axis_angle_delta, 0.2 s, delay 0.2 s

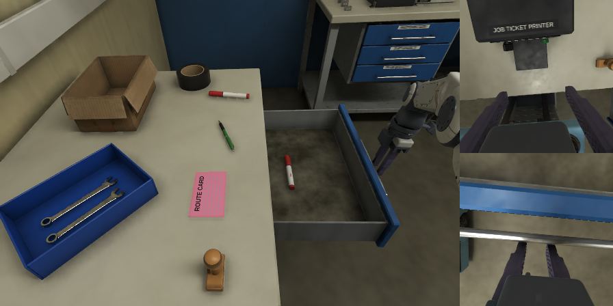R 108 -745 732, 10 0 -100, 0 -100 0, 27. L 591 -119 1162, 0 0 -100, 0 -100 0, 80. Camera 503 -180 1348, 6 -72 -70, -100 -4 -5

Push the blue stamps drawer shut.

right position: 1.2 0.0 0.1; rotation: -0.35 -0.93 -0.06 0.5
left position: 0.0 0.0 0.0
